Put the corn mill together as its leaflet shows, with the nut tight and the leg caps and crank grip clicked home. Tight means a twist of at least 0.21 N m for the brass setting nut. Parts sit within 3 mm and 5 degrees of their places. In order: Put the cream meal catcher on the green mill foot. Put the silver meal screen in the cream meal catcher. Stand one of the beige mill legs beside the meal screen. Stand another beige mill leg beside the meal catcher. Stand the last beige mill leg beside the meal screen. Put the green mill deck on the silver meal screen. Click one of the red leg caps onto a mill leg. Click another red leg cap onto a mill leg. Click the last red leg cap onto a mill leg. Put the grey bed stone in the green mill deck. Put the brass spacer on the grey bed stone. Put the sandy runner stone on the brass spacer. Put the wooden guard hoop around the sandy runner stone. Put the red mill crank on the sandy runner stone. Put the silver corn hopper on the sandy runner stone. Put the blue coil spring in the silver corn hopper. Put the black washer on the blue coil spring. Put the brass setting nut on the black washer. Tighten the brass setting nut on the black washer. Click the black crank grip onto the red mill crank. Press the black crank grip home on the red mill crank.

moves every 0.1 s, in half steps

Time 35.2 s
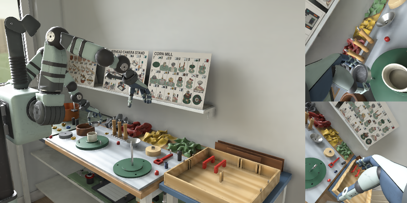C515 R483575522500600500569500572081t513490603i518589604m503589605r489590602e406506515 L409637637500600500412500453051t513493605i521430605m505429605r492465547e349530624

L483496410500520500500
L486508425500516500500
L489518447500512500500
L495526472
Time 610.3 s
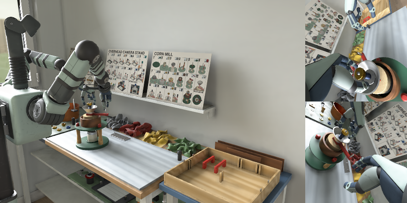C515 R435597590500600500503500600039t513513605i520565606m505565605r492534555e437519500 L406601623500600500400500496029t513490604i512432606m505464562r492466555e317532636

L498500500500490500500
L498498498500490500500
L498498498500490500500
L498498498500490500500
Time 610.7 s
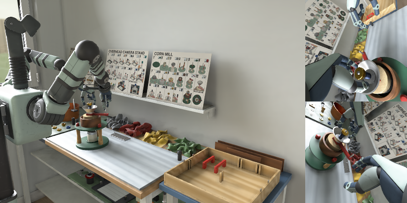C515 R435597590500600500503500600039t513513605i520565606m505565605r492534555e437519500 L406601623500600500401500488029t513490604i512432606m505464562r492466555e317531635

L500500498500490500500
L500500498500490500500
L500498498500490500500
hold
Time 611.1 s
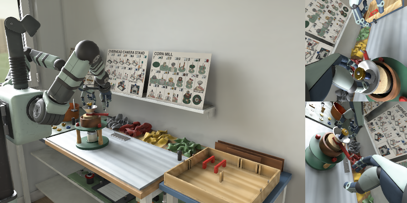C515 R435597590500600500503500600039t513513605i520565606m505565605r492534555e437519500 L406601623499600500402499481029t513490604i512432606m505464562r492466555e318530634

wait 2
Lt500497500i500503500
Lt500495500i500505500
Li500505500
Lt500496500i500505500
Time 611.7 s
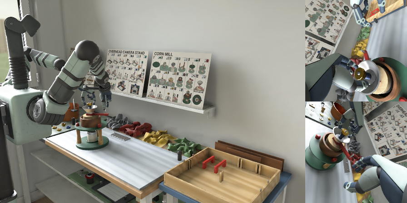C515 R435597590500600500503500600039t513513605i520565606m505565605r492534555e437519500 L407601623500600500402500481024t513486605i513435606m505464562r492466555e318529634

Lt500496500i500506500
Lt500496500i500506500
Lt500496500i500506500
Lt500496500i500506500
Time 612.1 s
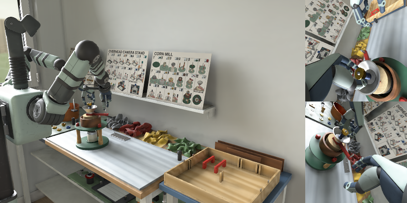C515 R435597590500600500503500600039t513513605i520565606m505565605r492534555e437519500 L407601623500600500402500481017t513482605i513441606m505464562r492466555e318529634

Lt500496500i500501500
Lt500496500
Lt500494499i501510498
Lt501482494i503523492m500500498r500500498
Lt503471488i506534485m500500497
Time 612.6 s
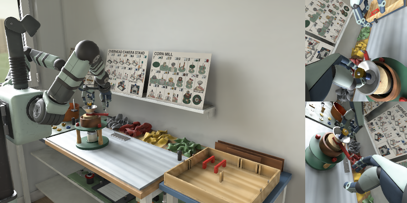C515 R435597590500600500503500600039t513513605i520565606m505565605r492534555e437519500 L407601623500600500402500481012t513478604i512443606m505464561r492466554e318529634

Lt504468486i507535482r500500497
Lt504467485i507535482m500500497
Lr500500498
Lm500500497r500500498
Lr500500498
hold
L496498499500502500500m500500498r500500498
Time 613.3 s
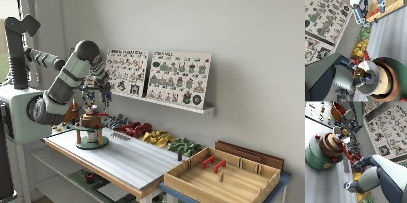C515 R435597590500600501503499600039t513513605i520565606m505565605r492534555e437519500 L407601623500600500402500481011t512478604i513444605m505464556r492466550e318529634

L496498499500506500500
L496498499500508500500
L496498499500508500500m500499498r500499498
L496498499500510500500
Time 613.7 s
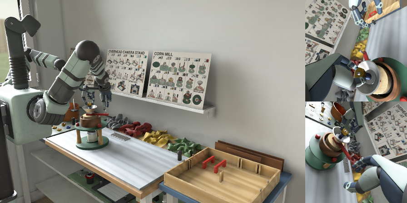C515 R436597590500600500503500600039t513513605i520565606m505565605r492534555e437519500 L407601623500600500401500485011t513478604i513444605m505464554r492466549e318530634

L496498499500510500500
L496500499500510500500
L497498496500510500500m500499500r500499499
L497498496500510500500
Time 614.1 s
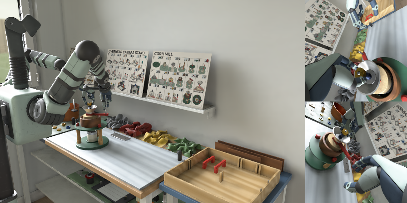C515 R435597590500600500503500600039t513513605i520565606m505565605r492534555e437519500 L407601624500600500400500492012t514478604i512444605m505463553r492465547e317531635

L495498497500510500500
L495498497500510500500
L497498496500510500500
L497498496500510500500
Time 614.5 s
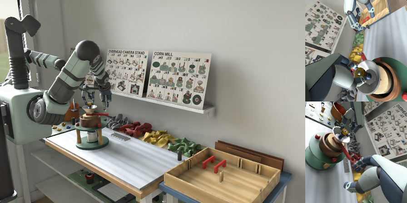C515 R435597590500600500503500600039t513513605i520565606m505565605r492534555e437519500 L406601624500600500400500499012t516477604i512444605m505462553r492464546e316532636

L497498496500510500500
L497498496500512500500
L497500496500512500500t499469486
L497498494500510500500
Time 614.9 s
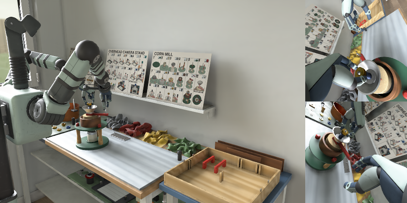C515 R435597590500600500503500600039t513513605i520565606m505565605r492534555e437519500 L407601624500600500400500506012t517477604i512444605m505462553r492464546e316533637

L497498494500510500500
L497498496500510500500
L497498496500512500500
L497498496500510500500
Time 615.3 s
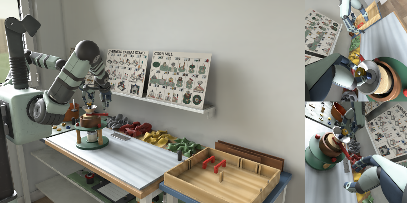C515 R435597590500600500503500600039t513513605i520565606m505565605r492534555e437519500 L406601624500600500401500513012t517477604i512444605m505462553r492464546e315534637

L497498494500508500500t496469486
hold
L497498494500504500500
L497498496500504500500
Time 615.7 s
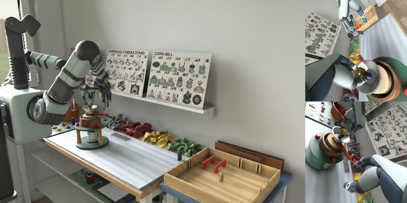C515 R435597590500600500503500600039t513513605i520565606m505565605r492534555e437519500 L406601624500600501401500516012t517477604i512444605m505462553r492464546e315534637

L497498496500506500500
hold
L497498496500504500500t495469486
L497498496500504500500
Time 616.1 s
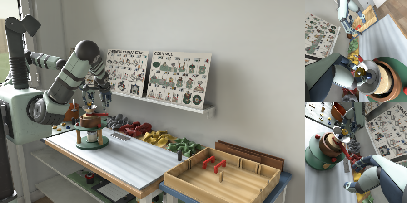C515 R435597590500600500503500600039t513513605i520565606m505565605r492534555e437519500 L407601624500600501402500518012t517477604i512444605m505462553r492464546e315534638

L497498496500506500500
hold
L497498496500504500500
L497498496500506500500t495469486
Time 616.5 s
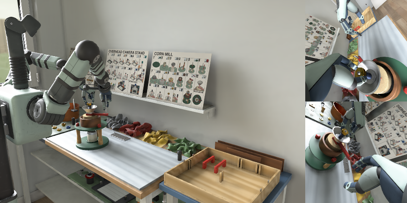C515 R435597590500600500503500600039t513513605i520565606m505565605r492534555e437519500 L407601624500600501402500521012t517477604i512444605m505462553r492464546e315534638

L497498496500508500500
L498498498500510500500
L498498498500512500500
L497498496500510500500t494469486i507536481
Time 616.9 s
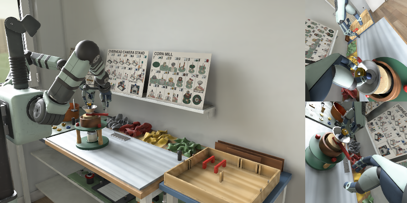C515 R435597590500600500503500600039t513513605i520565606m505565605r492534555e437519500 L407601624500600500404500527012t516477604i512444605m505462553r492464546e315535638

hold
hold
hold
hold
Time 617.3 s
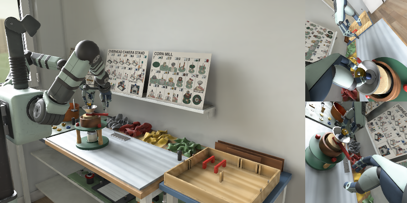C515 R435597590500600500503500600039t513513605i520565606m505565605r492534555e437519500 L406601623500600500404500528012t515477604i512444605m505462553r492464546e315535638

L498498498500506500500
L498498498500510500500
L498498498500510500500
L498498498500510500500
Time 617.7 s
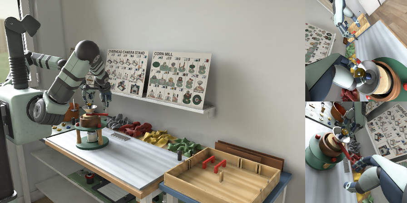C515 R435597590500600500503500600039t513513605i520565606m505565605r492534555e437519500 L406601623500600500406500533012t514477604i512444605m505462553r492464546e316535638

L498498498500512500500
L498498498500512500500
L498498498500512500500
L498498498500510500500
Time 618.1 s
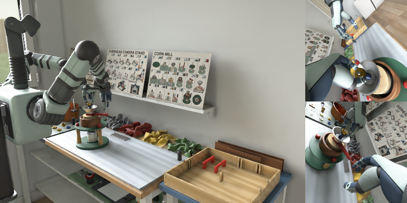C515 R435597590500600500503500600039t513513605i520565606m505565605r492534555e437519500 L406601623500600500408500540012t514477604i512444605m505462553r492464546e316535639

L498498498500510500500
L498498498500512500500
L498498498500512500500
L498498498500512500500t495469486
